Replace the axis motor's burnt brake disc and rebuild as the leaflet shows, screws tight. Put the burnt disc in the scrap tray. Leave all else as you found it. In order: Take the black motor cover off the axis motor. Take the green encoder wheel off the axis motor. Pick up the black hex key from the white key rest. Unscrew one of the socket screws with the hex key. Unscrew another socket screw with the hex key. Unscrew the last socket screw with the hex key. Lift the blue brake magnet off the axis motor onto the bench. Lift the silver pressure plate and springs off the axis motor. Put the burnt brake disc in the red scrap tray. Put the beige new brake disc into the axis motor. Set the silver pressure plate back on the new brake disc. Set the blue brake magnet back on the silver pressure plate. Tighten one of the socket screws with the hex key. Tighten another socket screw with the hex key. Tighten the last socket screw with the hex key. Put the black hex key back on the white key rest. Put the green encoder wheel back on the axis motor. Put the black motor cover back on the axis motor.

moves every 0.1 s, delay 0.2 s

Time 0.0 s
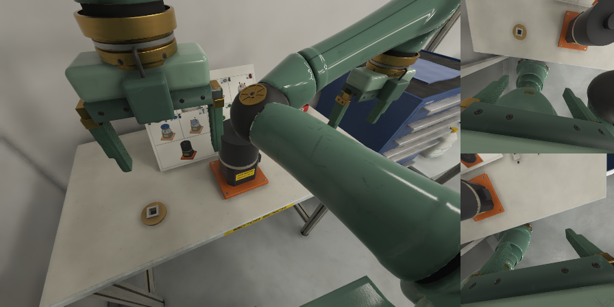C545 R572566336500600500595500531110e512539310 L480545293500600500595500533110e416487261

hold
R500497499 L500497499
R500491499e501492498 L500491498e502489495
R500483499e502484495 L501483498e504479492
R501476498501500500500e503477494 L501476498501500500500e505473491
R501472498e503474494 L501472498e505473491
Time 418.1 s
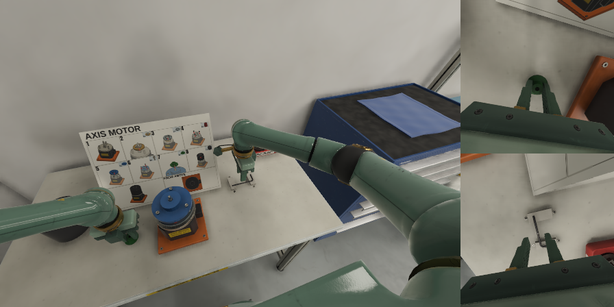C545 R510635355500600501469499595030e572574318 L416655302500600500596500530021e382557256

R500459499
R500469499
R500483500
R500494500
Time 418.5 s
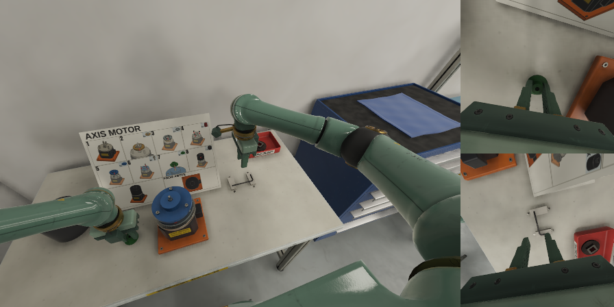C545 R510618355500600501469499595030e574566321 L416655302500600500596500530021e382557256

hold
hold
R500499499
L500497500
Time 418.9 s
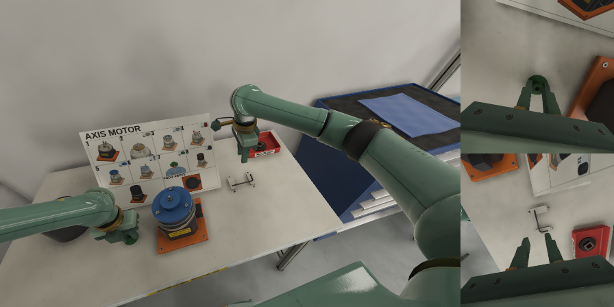C545 R510614355500600500469500595030e574564322 L416655302500600500596500530021e382557256

L500482500
L500465500e492476497
L500452499
L500446499
L501443499
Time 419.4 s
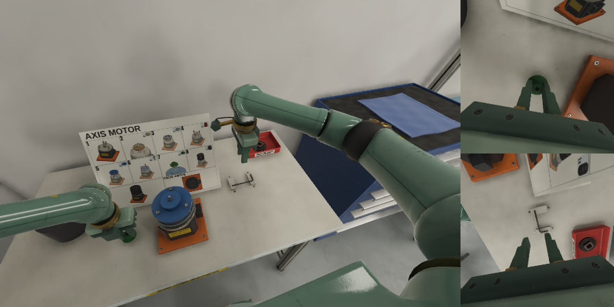C545 R510614355500600500469500595030e574564322 L416648302500600501596500530021e380552255

L504443500
L510444502
L519447505
L530455508
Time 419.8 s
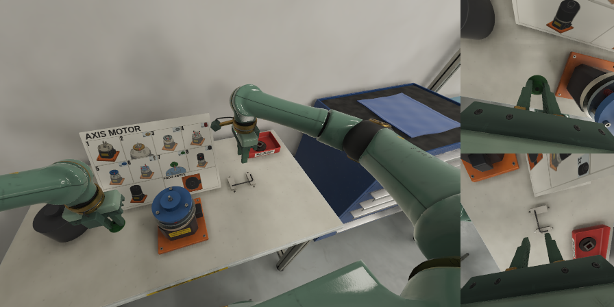C545 R510614355500600500469500595030e574564322 L417626302500600501595500530021e376539251

L540465512
L549478514
L554489516
L554497516
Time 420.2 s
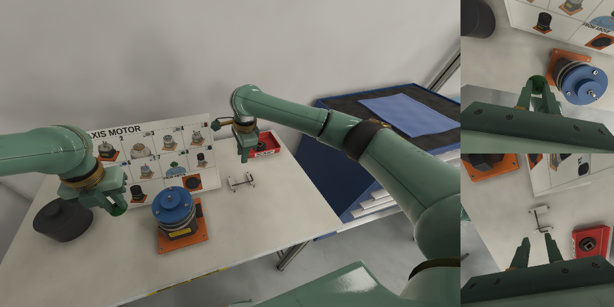C545 R510614355500600500469500595030e574564322 L428607306500600500595500530021e381528257

L551500515
L539507511
L526512506
L512510503
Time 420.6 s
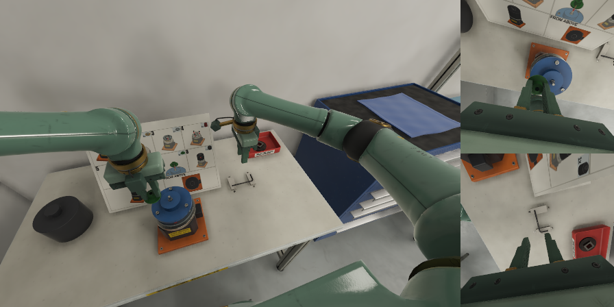C545 R510614355500600500469500595030e574564322 L452605313499600500595501530021e399526274

hold
hold
hold
hold
